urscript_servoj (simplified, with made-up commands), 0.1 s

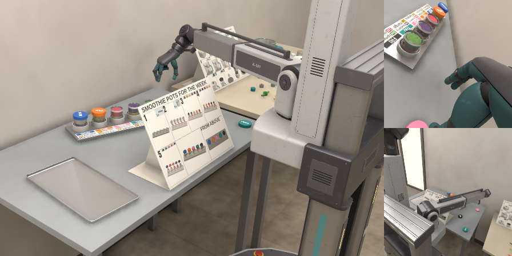R joints 21 87 277 37 -85 -88, 789 -167 124, 0 1 -100, 44 90 1, 69, tips 15 6 122, 23 89 123, 6 89 123, -9 31 78, -18 32 70. Torso joints 711. Base. Camera -546 1528 914, 51 -74 -44, -80 -59 6
servoj([0.3730, 1.5207, 0.277, 0.6535, -1.4836, -1.5322])
rq_move(67)
set_thumb([0.015, 0.006, 0.122])
set_index([0.023, 0.089, 0.123])
set_middle([0.006, 0.089, 0.123])
set_ring([-0.009, 0.031, 0.078])
set_little([-0.018, 0.032, 0.070])
set_torso([0.711])
set_base([0.000, 0.000, 0.0000])

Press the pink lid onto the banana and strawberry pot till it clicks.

servoj([0.4094, 1.4972, 0.282, 0.6482, -1.4575, -1.5536])
set_thumb([0.015, 0.005, 0.123])
set_little([-0.018, 0.033, 0.070])
